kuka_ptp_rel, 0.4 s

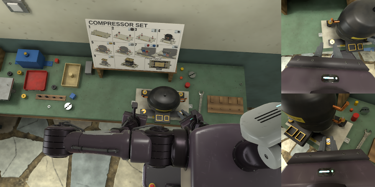R joints 36 21 -119 95 40 -47 -128, 319 74 59, 61 42 -67, 57 -82 1, 12. L joints 21 90 -98 127 24 -29 -113, 291 305 130, 56 -10 -82, -17 -98 0, 32. Torso joints 939. Base. Camera -15 275 1339, 32 2 -95, 5 -100 0

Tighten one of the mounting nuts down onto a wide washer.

R: PTP_REL {A1 -5.09, A2 -9.07, A3 -0.52, A4 -7.24, A5 17.79, A6 -11.54, A7 -3.28}
R: GRIP(9.9)
L: PTP_REL {A1 0.00, A2 -0.04, A3 0.00, A4 0.02, A5 0.01, A6 -0.07, A7 -0.03}
